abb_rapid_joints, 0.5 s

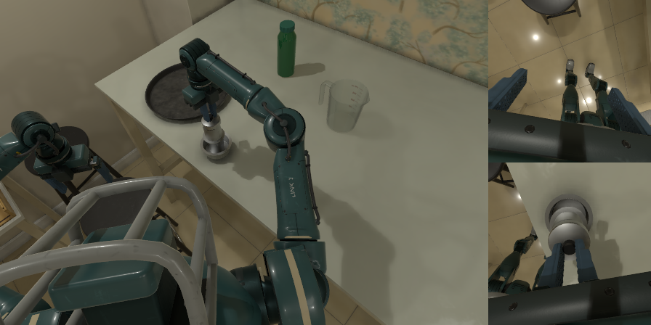R joints 112 13 -100 49 109 -100 2, 585 -120 172, 0 0 -100, 55 -83 0, 17. L joints 122 50 -98 103 -66 102 -126, 419 229 182, 0 0 -100, 0 -100 0, 110. Torso joints 506. Base. Camera -78 -147 812, 59 -5 -81, -19 -98 -8
T_ROB_R: MoveAbsJ [111.6,12.6,-99.5,48.7,109.0,-100.4,2.5], vmax, fine, tool0;
T_ROB_R: g_MoveTo 16.7;
T_ROB_L: MoveAbsJ [122.4,50.2,-98.2,103.1,-65.9,101.6,-126.0], vmax, fine, tool0;
T_ROB_L: g_MoveTo 110.0;
Set_torso [506.0];
Set_base [0.0,0.0,0.0];

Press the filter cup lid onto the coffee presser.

T_ROB_R: MoveAbsJ [111.3,12.4,-99.4,49.0,108.9,-100.1,2.9], vmax, fine, tool0;
T_ROB_R: g_MoveTo 7.9;
